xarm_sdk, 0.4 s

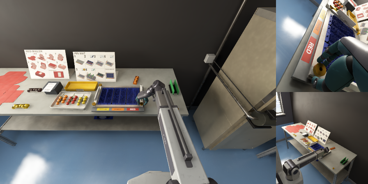R 643 157 72, 0 0 -100, 15 99 0, 33, tips 15 24 122, 24 71 123, 6 71 123, -8 30 75, -18 28 72. Base. Head 1 46. Camera 35 173 832, 70 2 -72, 3 -100 0
arm.set_servo_cartesian([642.9, 157.1, 71.6, 179.8, -0.1, 171.4])
arm.set_gripper_position(297)
arm.move_thumb(14.7, 23.9, 122.1)
arm.move_index(23.6, 71.5, 123.1)
arm.move_middle(6.0, 71.3, 122.9)
arm.move_ring(-7.9, 30.0, 75.1)
arm.move_little(-17.7, 27.7, 71.7)
base.move(0.0, 0.0, 0.0)
head.move(1.4, 45.8)

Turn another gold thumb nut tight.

arm.set_servo_cartesian([639.3, 167.5, 71.5, 179.8, -0.1, 171.4])
arm.set_gripper_position(294)
arm.move_thumb(14.8, 24.0, 122.1)
arm.move_index(23.6, 71.6, 123.0)
arm.move_ring(-8.1, 29.7, 74.1)
arm.move_little(-16.0, 28.7, 70.9)
base.move(-0.1, -0.1, 0.0)
head.move(1.5, 45.8)
